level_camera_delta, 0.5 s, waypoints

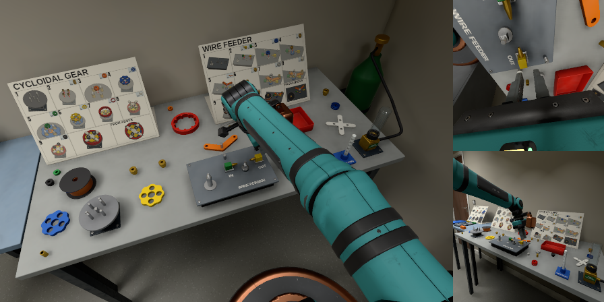R 74 636 546, 28 95 12, -34 -2 94, 21. Camera 734, -5 76 64, 100 6 0

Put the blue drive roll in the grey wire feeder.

R589490578506458511529
